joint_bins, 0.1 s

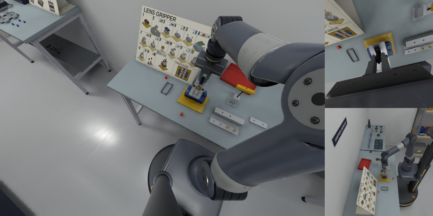R joints -30 19 88 0 73 30, 407 205 164, 0 0 -100, 1 -100 0, 15. Torso joints 457. Base. Head 30 64. Camera -6 185 611, 38 22 -90, 50 -87 0

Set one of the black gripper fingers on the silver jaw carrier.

128 129 128 128 127 128 21 128 128 128 128 128 128
